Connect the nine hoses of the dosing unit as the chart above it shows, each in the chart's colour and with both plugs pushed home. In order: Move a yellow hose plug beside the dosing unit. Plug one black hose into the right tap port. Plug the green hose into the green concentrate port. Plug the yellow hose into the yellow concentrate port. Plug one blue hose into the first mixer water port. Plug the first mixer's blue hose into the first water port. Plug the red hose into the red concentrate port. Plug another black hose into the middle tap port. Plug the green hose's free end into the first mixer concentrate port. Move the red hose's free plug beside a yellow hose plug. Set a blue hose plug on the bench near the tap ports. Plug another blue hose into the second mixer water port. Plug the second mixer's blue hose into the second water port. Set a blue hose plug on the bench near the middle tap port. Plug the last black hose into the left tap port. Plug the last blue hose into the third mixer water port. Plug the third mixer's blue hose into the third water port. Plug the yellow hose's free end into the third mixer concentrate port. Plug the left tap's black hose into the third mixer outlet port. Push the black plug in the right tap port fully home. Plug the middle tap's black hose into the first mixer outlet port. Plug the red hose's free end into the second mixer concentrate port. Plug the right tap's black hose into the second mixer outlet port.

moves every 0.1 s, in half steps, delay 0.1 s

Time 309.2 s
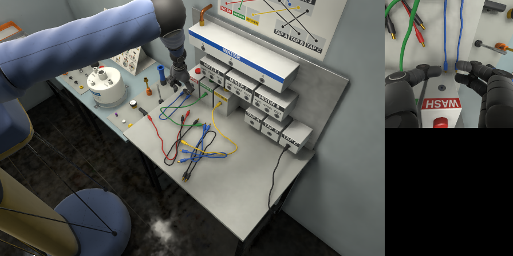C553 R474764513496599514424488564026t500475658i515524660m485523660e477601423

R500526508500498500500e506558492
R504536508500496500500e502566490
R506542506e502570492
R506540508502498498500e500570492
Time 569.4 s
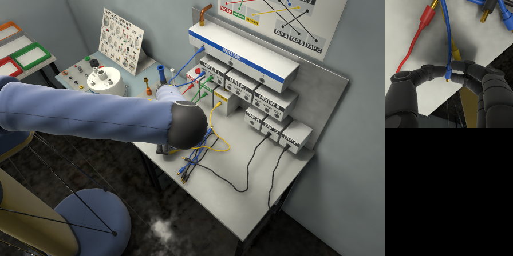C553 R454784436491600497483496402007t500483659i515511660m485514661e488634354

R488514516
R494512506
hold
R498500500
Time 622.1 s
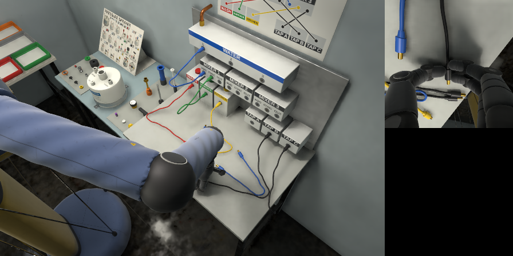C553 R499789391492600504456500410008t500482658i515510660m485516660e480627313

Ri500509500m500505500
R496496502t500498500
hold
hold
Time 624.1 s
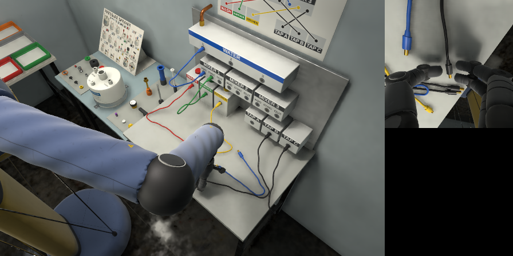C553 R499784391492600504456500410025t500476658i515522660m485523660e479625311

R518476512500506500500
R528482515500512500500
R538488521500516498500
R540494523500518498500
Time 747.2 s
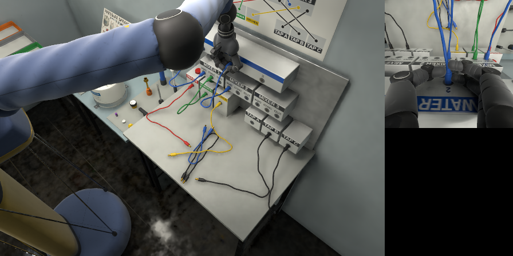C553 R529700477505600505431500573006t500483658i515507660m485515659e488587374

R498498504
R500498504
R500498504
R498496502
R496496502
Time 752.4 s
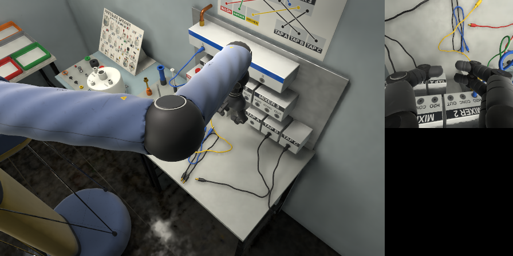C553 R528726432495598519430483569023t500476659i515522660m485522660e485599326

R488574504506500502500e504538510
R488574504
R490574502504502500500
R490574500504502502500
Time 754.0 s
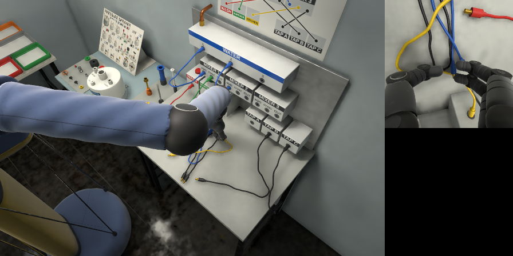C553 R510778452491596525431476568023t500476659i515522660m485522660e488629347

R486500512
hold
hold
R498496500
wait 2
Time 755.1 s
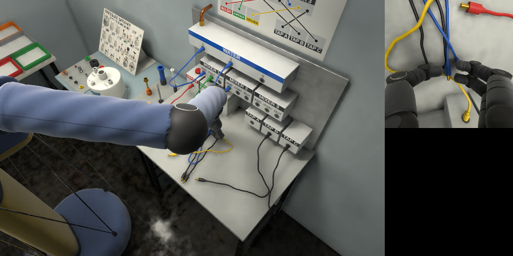C553 R508781455493596526428477565023t500476659i515522660m485522660e488631349

R498508506504494492500
R498504502502496496500
hold
R498496500
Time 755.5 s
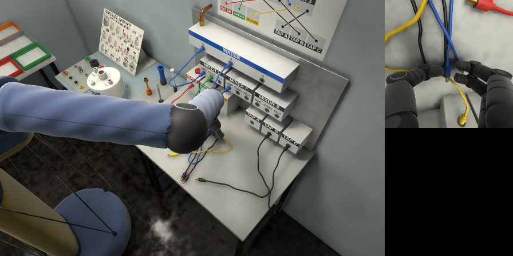C553 R508783456497596528423480561023t500476659i515522660m485522660e488631350

hold
hold
R498500500
R498504500
R498506502
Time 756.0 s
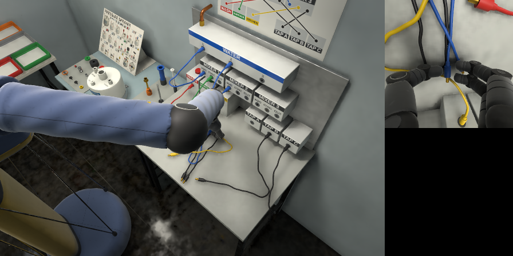C553 R508784456497596528423480561023t500476659i515522660m485522660e488632350

R498506502500500498500
R498506502
R496506500
hold
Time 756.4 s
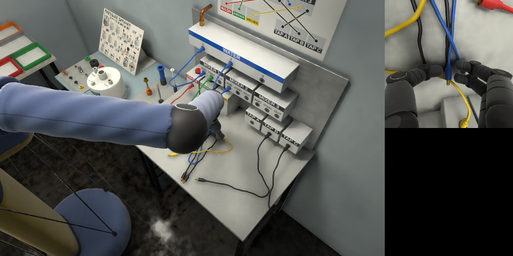C553 R509786456498596528423480561023t500476659i515522660m485522660e487633351

hold
R498496502
hold
hold
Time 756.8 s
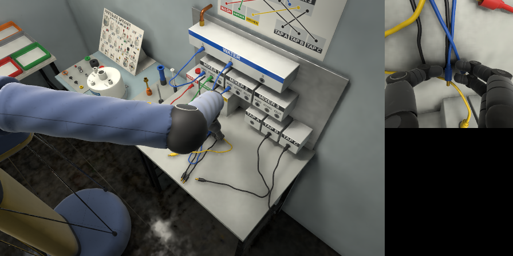C553 R509786456498596528423480561023t500476659i515522660m485522660e487633351

hold
R496500498504500496500t500506500i500495500m500495500
R496502498508500494500
R496502498510500492500i500495500
R498500498510500492500t500503500i500495500m500495500
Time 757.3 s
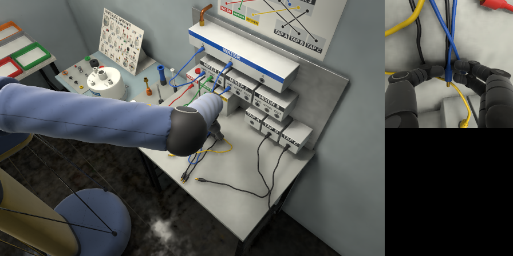C553 R508787456500595530423480560016t500481659i515519660m485519660e487634349

Rt500498500i500495500m500500501
Ri500495500m500501500
Ri500495500
Ri500495500
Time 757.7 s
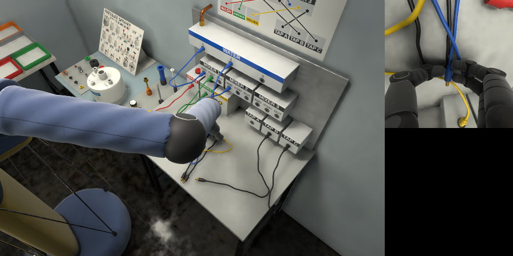C553 R509787456503594534422481559012t500480659i515513660m485517661e487635345

Ri500495500
Rt500503499i500499499m500498499
R498498498t500505498i500499498m500497499
Rt500504499i500500499
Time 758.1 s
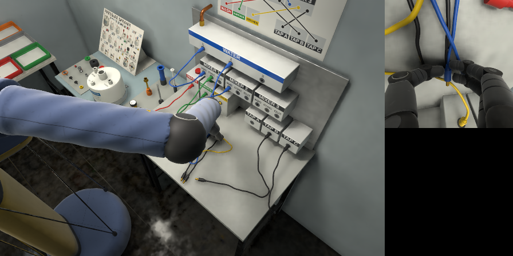C553 R509787456503594534422480560012t500480659i515509661m485518660e486635345

Rt500503499
Ri500498499
Rt500503499
Rm500498500
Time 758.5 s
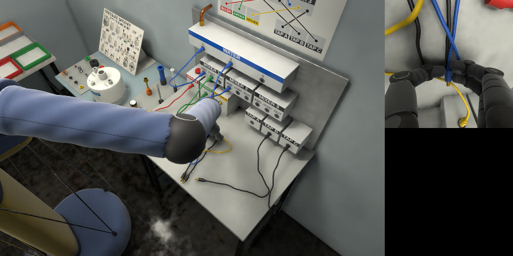C553 R509787456503594534422480560010t500482659i515511660m485517660e486635345

hold
Ri500497499m500497499
Rt500504498
R496496500t500506497i500495498m500495498
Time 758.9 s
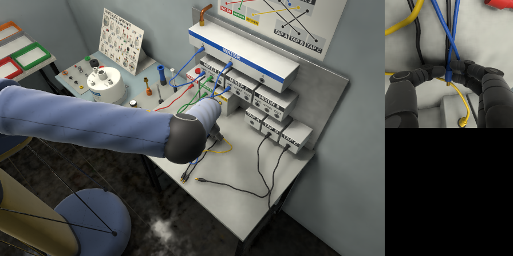C553 R509787456503594534422480560009t500482659i515511660m485517660e486635345

R496494500
R498492500t500506497i500494497m500495498
R498490500
R498488500m500495498
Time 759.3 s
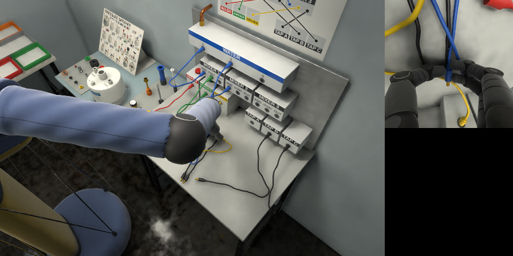C553 R508787456503594534422480560008t500483659i515510660m485516660e486635345

R498486500
R498486500
R498488500
R498490500
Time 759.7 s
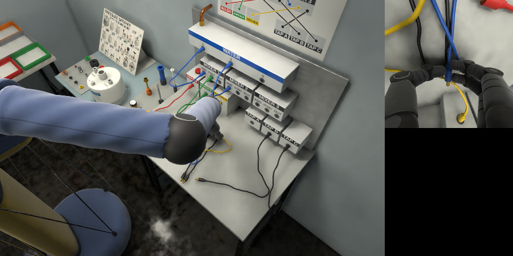C553 R508785456503594535422480560008t500483659i515510660m485516660e487634344

R496494502
hold
hold
hold
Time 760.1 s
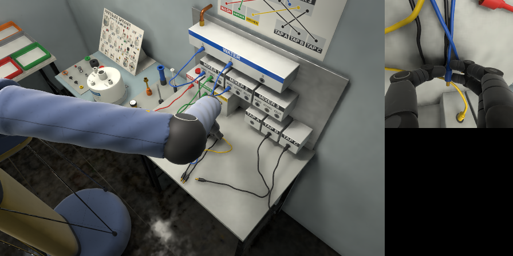C553 R508784456503594534422480560008t500483659i515510660m485516660e487634344

R504492494
R510488488
R516482480498498500500e502486496
R517478474496498502500
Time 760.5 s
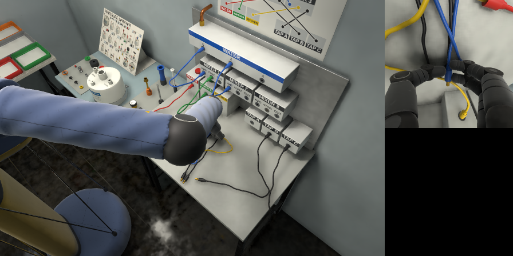C553 R510783454503594534422481560008t500483659i515510660m485516660e487633343

R525472467494498502500t500507497
R531468461494498502500
R533464457494498500500i500494497
R533464457492498500500t500507496m500494497
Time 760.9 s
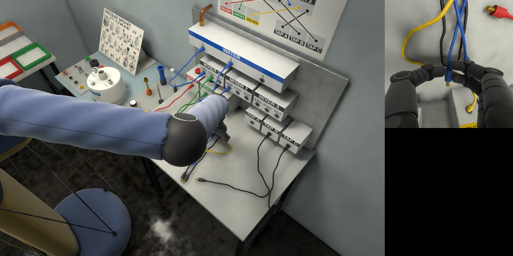C553 R516778447501595531421482559008t500483659i515510660m485516660e487628339

R531462463492496500500i500493497e504472498
R531462463490496500500t500508496m500493497
R527456465490498500500i500493496
R525452467490498500500
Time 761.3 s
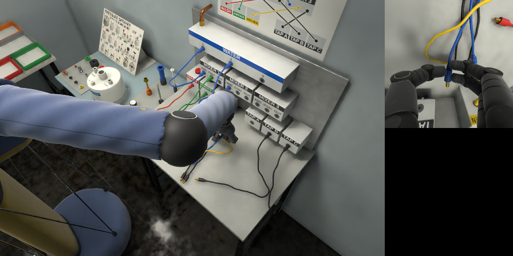C553 R524770439501597526420485558007t500484658i515510661m485515660e487622336

R521446470492498500500t500508496i500492496
R516440476492498500500
R510438482492498500500e502470500
R504436488
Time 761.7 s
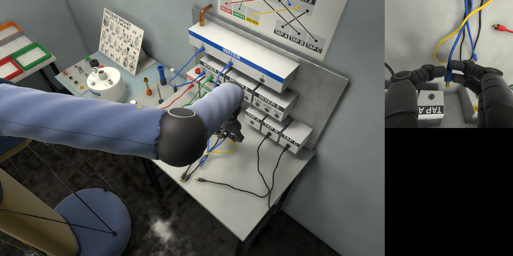C553 R528759432500598521419488558006t500484658i515510661m485515660e487615332

R498434494494500500500
R494434498494500500500e502468502
R494434500
R496436500496500500500
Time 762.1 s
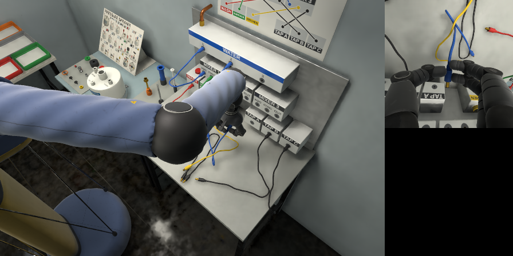C553 R528746431501598518419490558006t500484658i515510661m485515660e486608330

R494442500496500500500
R496450500496500500500
R496462500
R496472504
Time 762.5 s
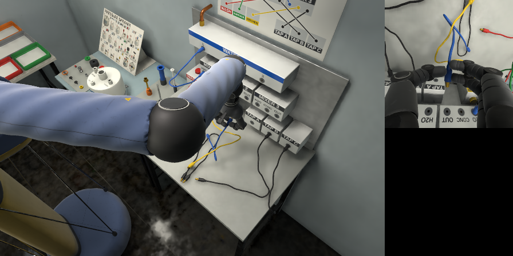C553 R528735430501599516419491558006t500484658i515510661m485515660e486603328

R496486502498498500500e502492512
hold
R498496502498500500500
hold
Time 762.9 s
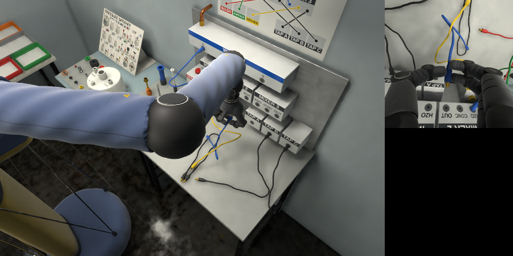C553 R528733431501599515419492558006t500484658i515510661m485515660e486600328

R496496500
hold
hold
hold
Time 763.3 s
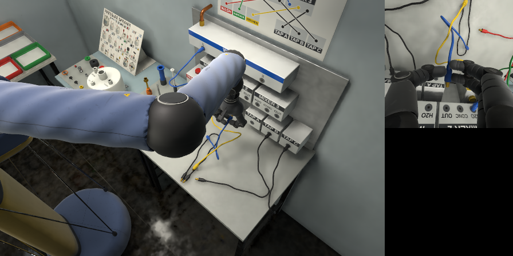C553 R528733431501599515419492558006t500484658i515510661m485515660e486600329

hold
hold
hold
hold
hold
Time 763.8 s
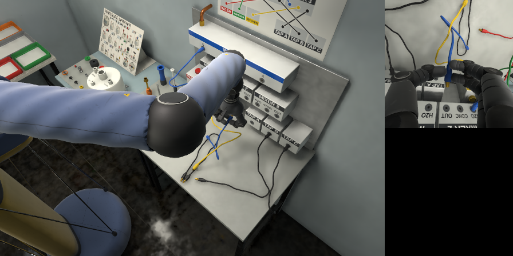C553 R528733431501599515419492558006t500484658i515510661m485515660e486600329

hold
R496490500
R496482498500498500500
R494472498500496500500
R492464496498496500500
R492456496498494498500
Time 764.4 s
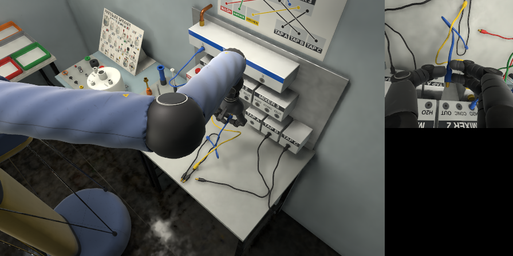C553 R528730431501599515418492557006t500484658i515510661m485515660e486599328

R492452498498494498500
R490450496498494500500
R490448496498494500500e498476498
R490448496498492500500
